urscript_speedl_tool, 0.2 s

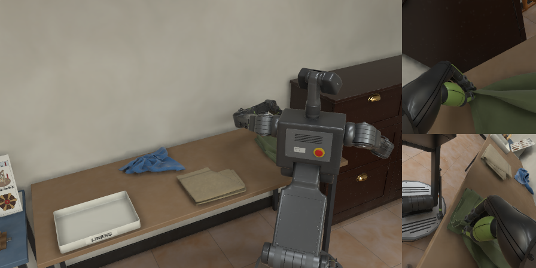R 544 1116 1800, 0 100 0, -93 0 -38, 0, tips 15 37 125, 22 53 126, 1 50 126, -13 47 122, -28 49 109. L 479 1109 2221, 8 99 6, -82 10 -56, 0, tips 13 -38 125, 22 -50 126, 5 -51 126, -13 -47 122, -28 -49 109. Base. Camera 1166, -3 45 89, 100 6 0

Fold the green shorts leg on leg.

speedl(in_tool([0.001, -0.004, 0.000, 0.00, 0.00, 0.00]), a=5) # right
rq_move(255) # right
set_thumb([0.000, 0.000, 0.000]) # right
set_index([0.000, 0.000, 0.000]) # right
set_middle([0.000, 0.000, 0.000]) # right
set_ring([0.000, 0.000, 0.000]) # right
set_little([0.000, 0.000, 0.000]) # right
speedl(in_tool([0.001, -0.005, 0.000, 0.00, 0.00, 0.00]), a=5) # left
rq_move(255) # left
set_thumb([0.000, 0.000, 0.000]) # left
set_index([0.000, 0.000, 0.000]) # left
set_middle([0.000, 0.000, 0.000]) # left
set_ring([0.000, 0.000, 0.000]) # left
set_little([0.000, 0.000, 0.000]) # left
set_base([0.000, 0.000, 0.00])
